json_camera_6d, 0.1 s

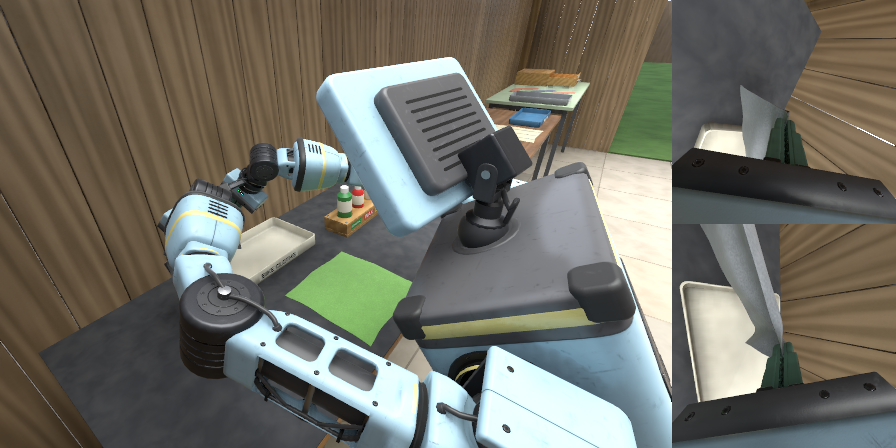R -296 -32 947, -58 57 58, -74 -67 -8, 2. L -369 73 776, -59 56 58, -73 -68 -9, 3. Base. Camera 646, -3 -86 -51
{"right": {"position": [-0.296, -0.032, 0.947], "rotation": [-0.350, 0.472, -0.809, -0.735, -0.674, -0.075], "gripper": 0.002}, "left": {"position": [-0.369, 0.073, 0.776], "rotation": [-0.346, 0.477, -0.808, -0.731, -0.677, -0.087], "gripper": 0.003}, "base": [0.000, 0.000, 0.000]}

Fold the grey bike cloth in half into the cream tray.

{"right": {"position": [-0.297, -0.031, 0.949], "rotation": [-0.352, 0.471, -0.809, -0.736, -0.673, -0.071], "gripper": 0.000}, "left": {"position": [-0.372, 0.075, 0.776], "rotation": [-0.343, 0.475, -0.811, -0.733, -0.675, -0.085], "gripper": 0.004}, "base": [0.031, 0.021, -0.096]}
